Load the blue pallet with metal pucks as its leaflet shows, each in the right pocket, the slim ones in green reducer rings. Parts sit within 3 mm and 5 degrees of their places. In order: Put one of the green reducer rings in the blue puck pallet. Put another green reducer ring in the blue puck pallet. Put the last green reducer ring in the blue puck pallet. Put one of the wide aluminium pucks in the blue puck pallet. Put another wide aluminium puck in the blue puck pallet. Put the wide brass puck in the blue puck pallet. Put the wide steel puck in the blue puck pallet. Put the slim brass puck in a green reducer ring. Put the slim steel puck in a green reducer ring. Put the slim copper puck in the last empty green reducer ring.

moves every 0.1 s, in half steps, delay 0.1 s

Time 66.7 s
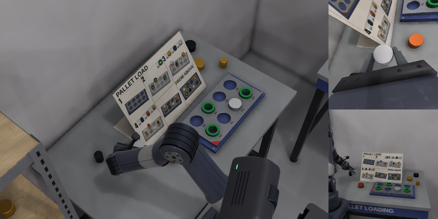C554 R469874481521568570595501470055e508770421

R593500552500510500500
R586500562500510500500
R584502565500508498500
R582500567500508498500
R582500567500508500500
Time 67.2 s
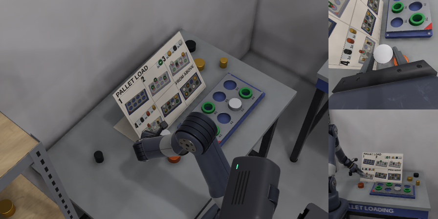C554 R494875495527569568593501462055e519766427

R582500569502506500500
R580500569
R576502567500502500500
R568508558
R559514552
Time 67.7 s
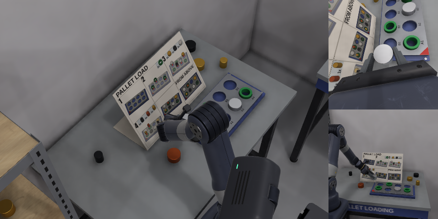C554 R516876514530569566591501458055e528766436

R542522539
R525530524
R511530511
R504524502
R500514498
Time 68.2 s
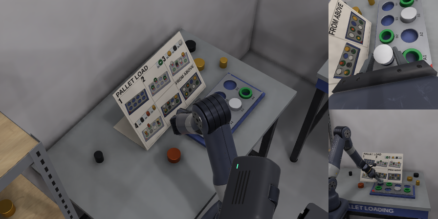C554 R526882523530569566591501458055e530770446

hold
hold
hold
R502502500
R502506500
R500508500
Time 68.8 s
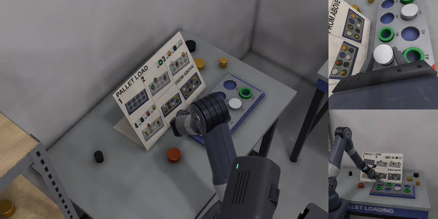C554 R526885523530569566591501458055e529771447

R500506498
hold
hold
hold
R500500500
hold
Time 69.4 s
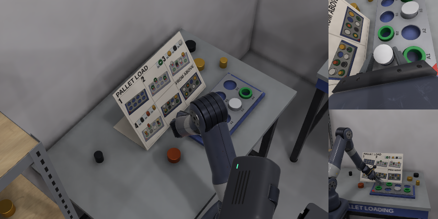C554 R526886523530569566591501458055e528772448

R502504498
R502506498
R502508500
R500508500
R502508500
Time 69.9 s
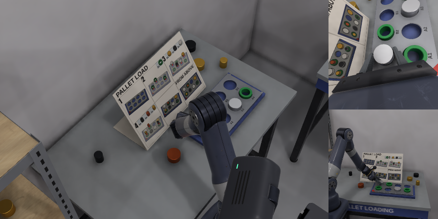C554 R526888523530569566591501458055e528773450

R502506500
R502502500
hold
hold
R502500500500500500514
R502500500500500500513
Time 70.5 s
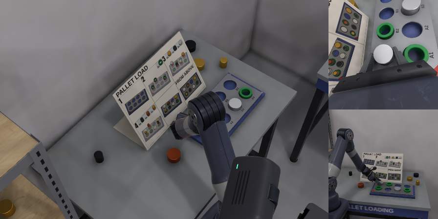C554 R526890523530569566591501458055e527774451

hold
hold
R500492498
R500482498
R500470498
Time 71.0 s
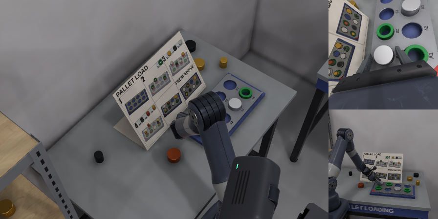C554 R526889523530569566591501458068e527774450

R502460498
R502466500
R500484500
hold
hold
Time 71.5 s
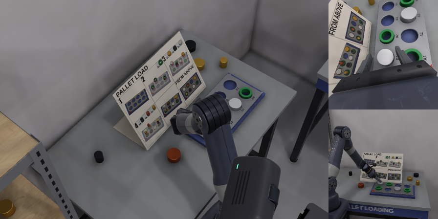C554 R526882523530569566591501458068e530770445

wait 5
B500498500
B500491500
B500482500
R504502502 B500472500
B500463501
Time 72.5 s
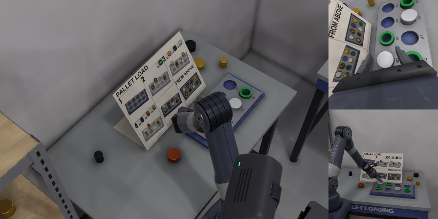C554 R528882525530569566591500458068e532770448

R502500502500500500500 B500455501
B500449501
R502500500 B500443501
B500438501
B500435501
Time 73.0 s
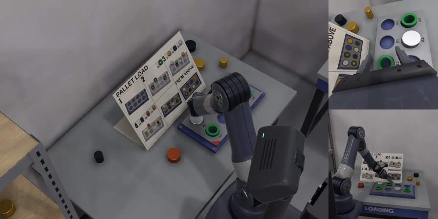C554 R544882545530568566591500458068e549770468

B500433501
B500433501
B500434501
B500435501
B500439501
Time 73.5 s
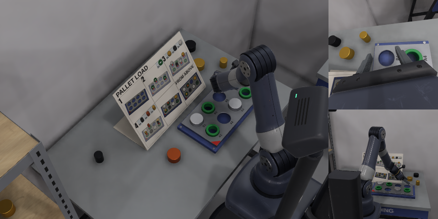C554 R567882573530569566591500459068e572770496

B500444501
B500451500
B500459500
B500467501
B500475501
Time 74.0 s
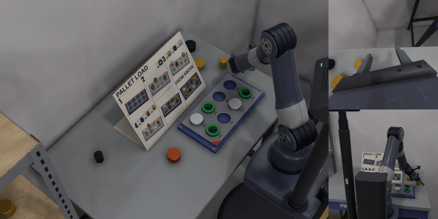C554 R586882596530569566591500459068e591770518

B500484500
hold
hold
hold
hold
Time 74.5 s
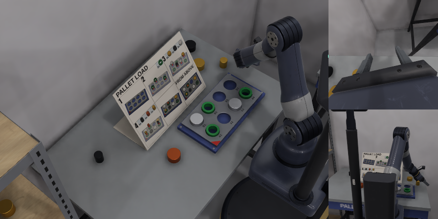C554 R590882602530569567591500459068e595770524

hold
R490498501500500500508
R476496504498502502500
R459496509490504505500
R449496511483506509500
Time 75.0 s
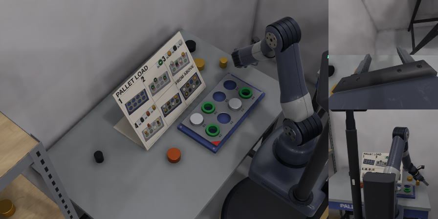C554 R588882602530569566591501458076e594770524

R447496511479508513500
R447498509475508516500
R452498505473510518500
R454498503473510518500
R456498503475510516500
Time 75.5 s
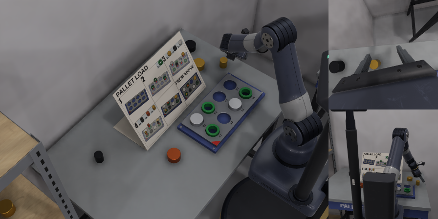C554 R573881605524584548587502451076e591772526

R456500503473510516500
R456500501473510518500
R456500501473510518500
R452500501473510518500
R448502501473508516500
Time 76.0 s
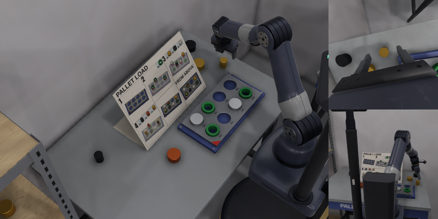C554 R561881606513597523582503442076e589777532

R438504498475508516500
R430508496477508515500
R430516494485506511500
R436522492494504506500
R449520489
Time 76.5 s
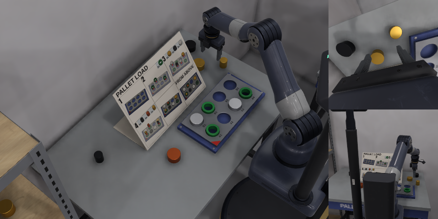C554 R543883605501600501577500436076e583787540

R461516489
R470512494
R478510495
R488504497
R498500498
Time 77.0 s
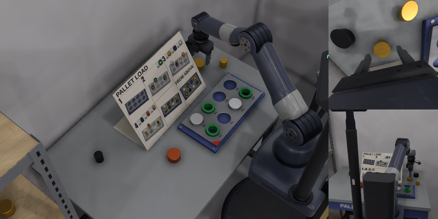C554 R532888603500600500576500435076e577793541

hold
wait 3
R502508500
R502520500
R502528502
R502530502
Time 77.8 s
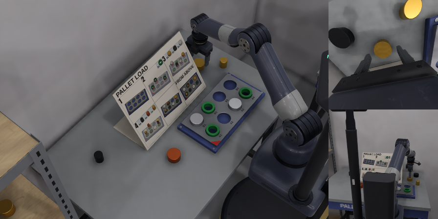C554 R532891603500600500576500435076e576794542

R502524500
R502518500
R502510500
hold
hold
